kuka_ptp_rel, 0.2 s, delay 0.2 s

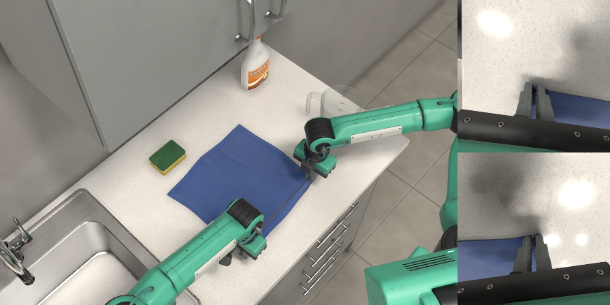R joints 87 65 -98 115 -96 81 -43, 510 -334 15, 1 0 -100, -100 -7 -1, 7. L joints 93 14 -103 104 -91 77 3, 489 -30 15, 0 0 -100, 100 7 0, 7. Torso joints 645. Camera 97 382 1378, 40 -38 -84, -72 -70 -3

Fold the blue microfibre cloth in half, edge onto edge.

R: PTP_REL {A1 -0.02, A2 -0.11, A3 0.02, A4 -0.17, A5 0.02, A6 0.00, A7 -0.07}
R: GRIP(7.9)
L: GRIP(8.0)
